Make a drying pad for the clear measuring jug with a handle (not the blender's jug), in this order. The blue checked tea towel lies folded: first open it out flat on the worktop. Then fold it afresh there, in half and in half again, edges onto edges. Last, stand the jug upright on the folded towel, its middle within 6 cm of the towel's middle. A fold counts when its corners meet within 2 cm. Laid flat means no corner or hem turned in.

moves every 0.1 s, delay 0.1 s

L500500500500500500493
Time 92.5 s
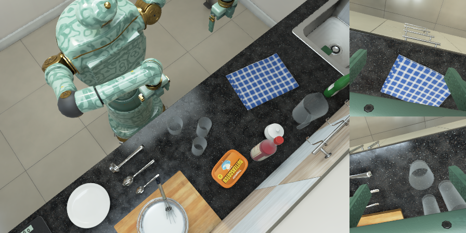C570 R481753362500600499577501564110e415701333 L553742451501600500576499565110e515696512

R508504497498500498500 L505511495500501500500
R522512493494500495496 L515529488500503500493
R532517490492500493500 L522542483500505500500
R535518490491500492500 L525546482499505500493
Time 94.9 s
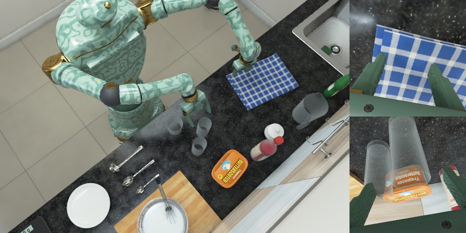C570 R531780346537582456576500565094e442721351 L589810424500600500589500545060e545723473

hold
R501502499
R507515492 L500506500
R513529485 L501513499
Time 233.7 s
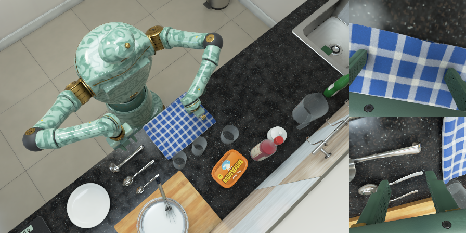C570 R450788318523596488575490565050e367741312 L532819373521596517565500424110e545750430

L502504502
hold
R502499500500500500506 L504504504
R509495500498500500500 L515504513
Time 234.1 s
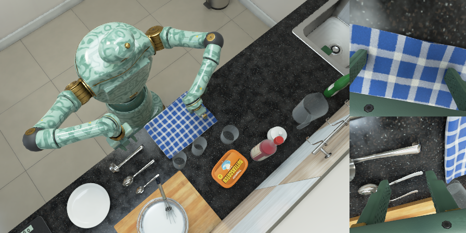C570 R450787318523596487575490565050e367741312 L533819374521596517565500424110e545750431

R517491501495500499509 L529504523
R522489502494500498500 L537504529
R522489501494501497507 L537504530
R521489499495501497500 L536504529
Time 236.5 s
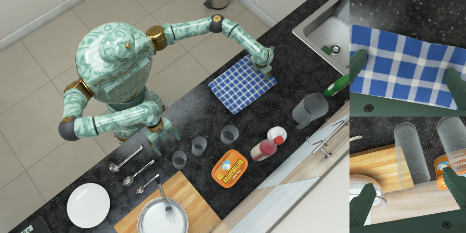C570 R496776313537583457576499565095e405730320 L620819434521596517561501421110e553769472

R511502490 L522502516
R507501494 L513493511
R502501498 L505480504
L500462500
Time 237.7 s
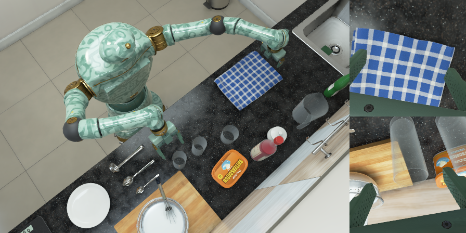C570 R499776309537582456576500565095e408732320 L626792438521596518561501421110e553759462

R500501499 L498498498500501500500
R505512494 L490492486499507500500
R511525487 L481485472498513499500e498492508
R513532483 L476480464498517499500e496488506
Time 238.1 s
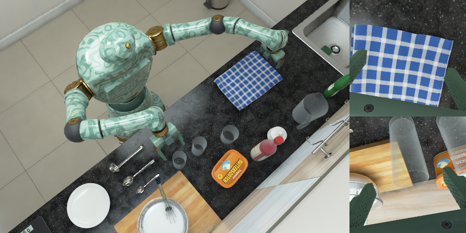C570 R501780308537582456576500565095e409733319 L623790434522596515556500417110e553759462

R513531483 L475480464498518499500e497490503
R512527486 L476483465498518500500
R510522488500500500496 L477485467498518500500
R507518491 L479488467498518500500
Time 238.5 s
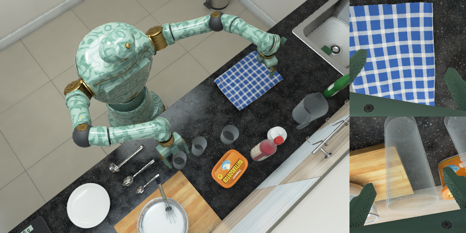C570 R506792301537582457576500565095e414740316 L614783419526596507533497406110e551755464

R505513494500500499475 L480491467498518500500
R503506497 L482494470498518500500
R501501499500500500477 L483494472498518500500
R500498500 L483494472498518500500
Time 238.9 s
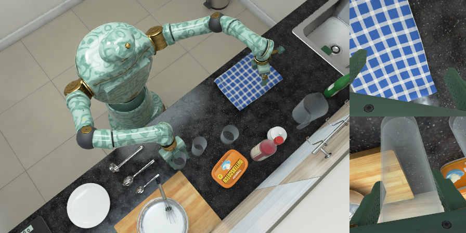C570 R509797299537582457576499564062e416744315 L607779406527596497508495400110e551754461

R499498500499500500490 L483495472499518500500
R499497500499500499490 L484495473499518499500
R499497501500500499490 L484495473498518499500
R499497501 L484495473498518498500
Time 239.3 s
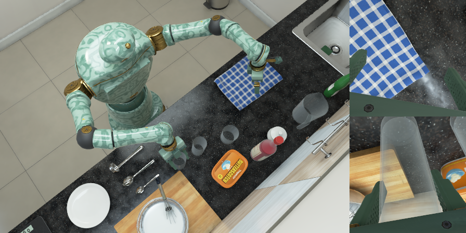C570 R509797298537582456576500564063e417744316 L600777394526596489481494402110e551754457

R500497501 L484495473499518498500
R500496501 L484495474501517498500e497496487
R499495501 L485496475501517498500
R499493501 L485496475498517498500
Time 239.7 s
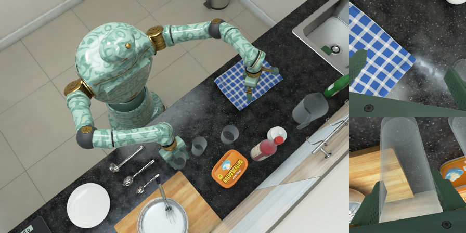C570 R509796298537582457576499564063e416744316 L594776382525595482457494410110e551753452

R499491501 L487497478496516499500
R500492501 L492498487496510500500
hold
R499498501
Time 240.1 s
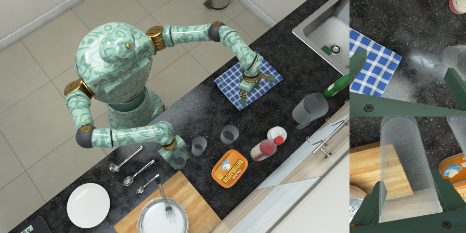C570 R509793298537582457576499565063e416743316 L590775374522594474441492420110e551754448

hold
hold
hold
R494498516
R489498532
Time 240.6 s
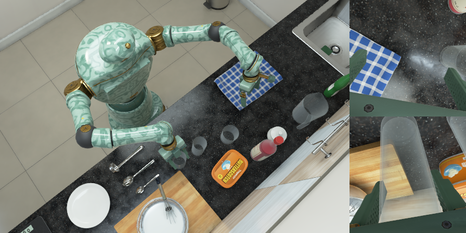C570 R508793299537582457577499564063e416743316 L590775374522594474441491420110e551754448

R487497540 L499499501
R491497539
R501498537
R512499536
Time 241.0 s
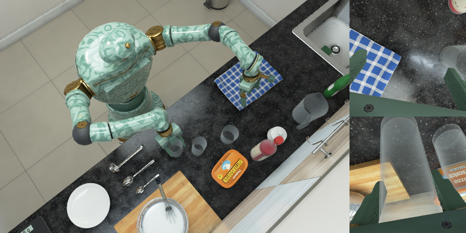C570 R504793314538582456576499564063e415738318 L590775374522594474441491420110e551754448

R521498534
R526498531
R527499529500499500500
R528498528
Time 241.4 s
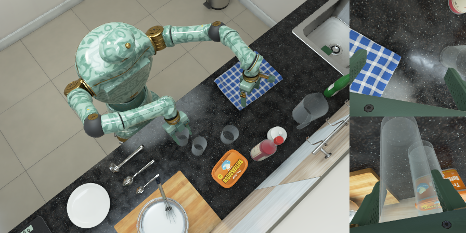C570 R514793328537582456577500564063e425737325 L590775374522594474441491420110e551754448

R528498528
R529499526500500500500
R530500518
R530501509
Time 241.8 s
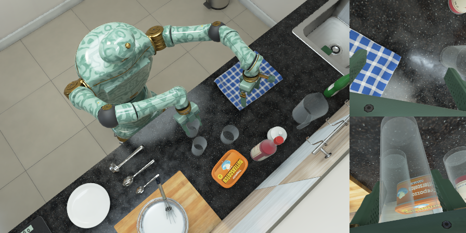C570 R526793339537582457576500565063e437739336 L590775374522594474441491420110e551754448

R528502501
R525503498
R516505498
R506508499
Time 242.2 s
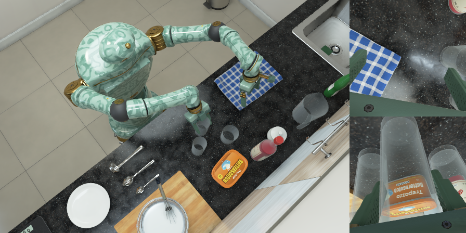C570 R537795340537582457576500565063e447744344 L590775374522594474441491420110e551754448

hold
hold
R499499500
hold
hold
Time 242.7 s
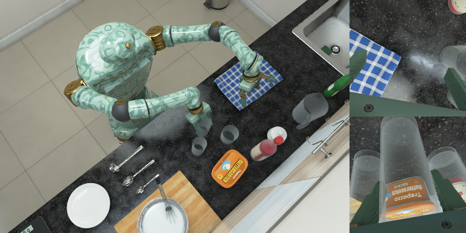C570 R538797339537582457576500565063e448746345 L590775374522594474441491420110e551754448

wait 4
R499499500500500500520
hold
R498496502 L498499500500501500500
R494486508 L496499496501504499500
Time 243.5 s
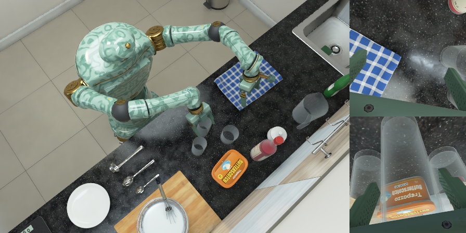C570 R538797339537582457576500565083e448746345 L590775374522594474441491420110e551754448

R488474514 L493499492502507498500
R484467518 L491499490502508497500
R483466518 L491499489502508497500
R484467518 L492500489502508498500
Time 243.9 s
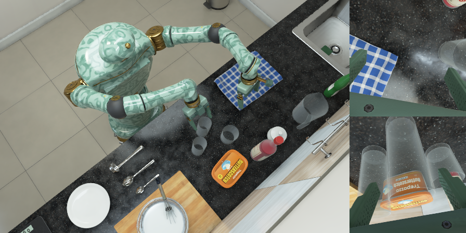C570 R533786345538582457576499565083e445740346 L587775371522594474433495426110e551754446

R481468516 L491500488501508498500
R471472507503500502500 L487501484500509498500
R460476498505500503500 L482503478500510498500
R452481490506500503500 L479504474500510499500
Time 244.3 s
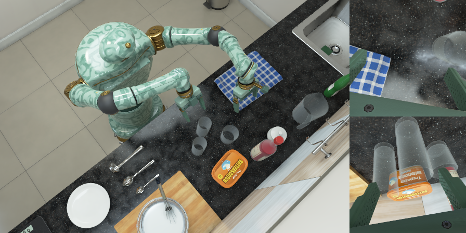C570 R523774350536583459576499565083e438730346 L583775365521594473424498435110e550754442

R449484487507499504500 L478505474499509499500
R449485486507499505500 L478506475498509499500e497500487
R448487485507500505500 L479507476498509499500e497502487
R448491482507500505500 L484508481498507499500e499506489
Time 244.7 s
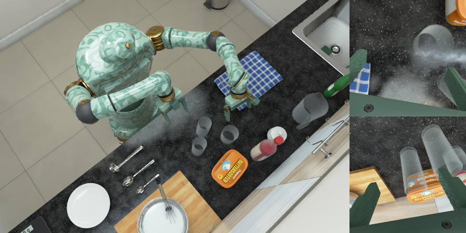C570 R503767344533589467575497566083e421724335 L574778353519593469416499446110e549755436

R449496480507500505500 L488510485499505500500e499506493
R450499478506500505500 L491512488500504500500e499506493
R450502476505500505500 L493514490500504499500
R450503475505500505500 L493514490500503499500
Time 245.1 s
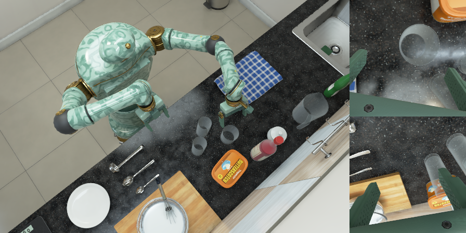C570 R482765335528593475575495566083e402724325 L570783347517593467412499452110e548757432

R450504475505500505500 L493515491500503500500
R450504475505501505500 L493514491500503500500
R453503477505501504500e460516489 L494514492500503500500
R470502486503500503500e476513492 L496508495
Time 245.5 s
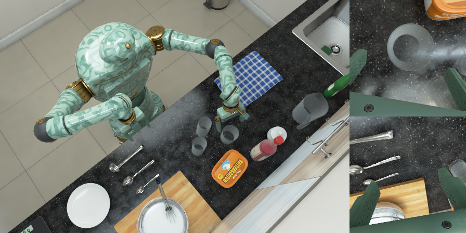C570 R461767325522596482576495565083e383729318 L567789343516593467410500456110e548761429

R488501494
hold
hold
hold
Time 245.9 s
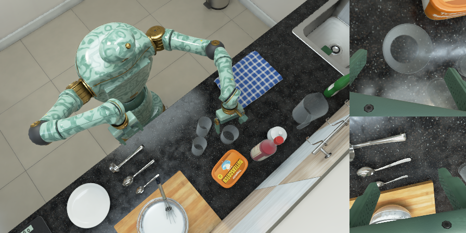C570 R456767322520597484576495565083e376732316 L567791342516593466410500457110e548762428

hold
hold
R500500500
R499500500
hold
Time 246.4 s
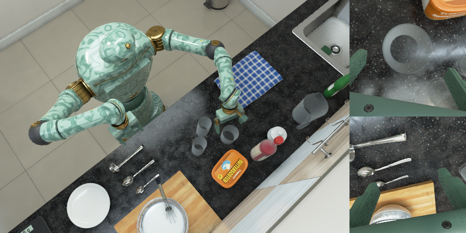C570 R456768322520597484576495565083e377732316 L567791342516593466410500457110e548762428

hold
hold
L501501500500508500497
L503503499500516500496
L504505499500519500500
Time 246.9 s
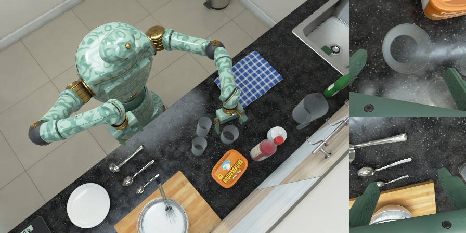C570 R456768322520597484576495565083e376732316 L567791342514593466408500461107e548763428

L503505499500519500500
L503504499500519500500
L503506498499518500500
L502513495499514499500
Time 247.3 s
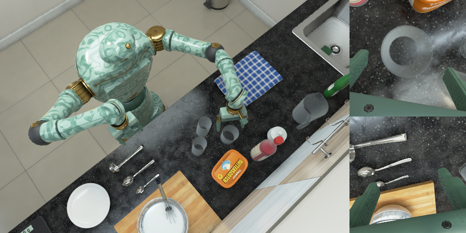C570 R456768322520597484576495565083e376732316 L568793341504593464401499488106e549766427

L501522491499509499500
L500528489e499513493
L499529488e498512493
L499526490500500500500
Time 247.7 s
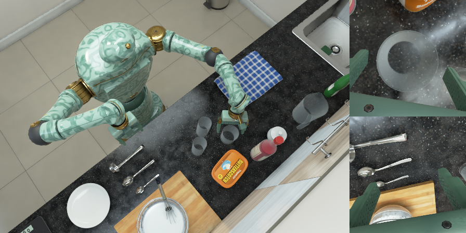C570 R456768322520597484576495565083e376732316 L569802338499593463400500503106e548772424

L499519492
L499511496
L500503499
hold
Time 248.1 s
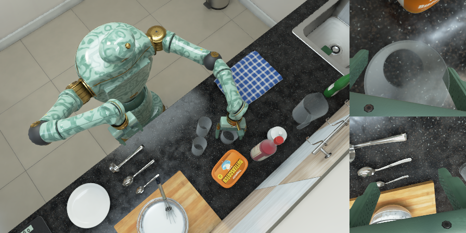C570 R456768322520597484576495565083e376732316 L569811334499593463400500503106e547775421

L500499501499500500464
hold
L500498500500500500500
L499498500
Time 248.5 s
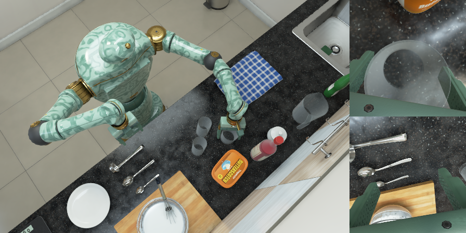C570 R456768322520597484576495565083e376732316 L569811334499593462400500503078e547776422

hold
hold
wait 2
L500497501
hold
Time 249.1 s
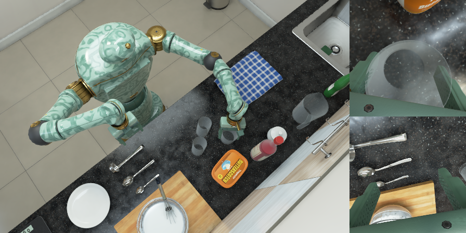C570 R456768322520597484576495565083e376732316 L569811334499593463400500503078e547776421

L499497501
L499497501
L499496501
L500492500
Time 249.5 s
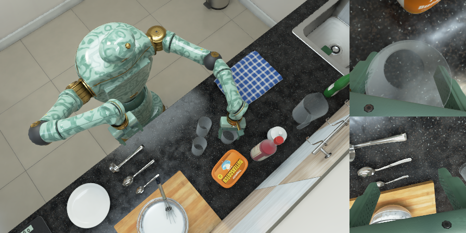C570 R456768322520597484576495565083e376732316 L569810334499593463400500503078e547775422

L500488500
L499490501
L498494501
hold
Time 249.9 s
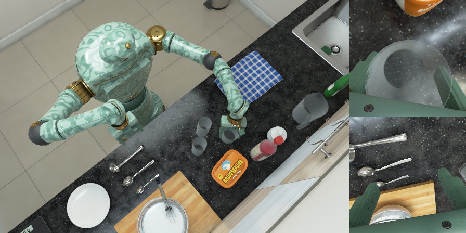C570 R456768322520597484576495565083e376732316 L569807334499593463400500503078e547774421

hold
L498498517
L495497533
L492497542
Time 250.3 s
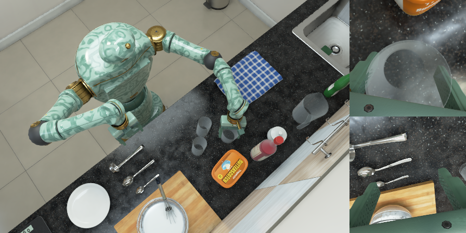C570 R456768322520597484576495565083e376732316 L569807336499593463400500503078e548774424

L488498541
L482499539e511499542
L476499538
L472499537
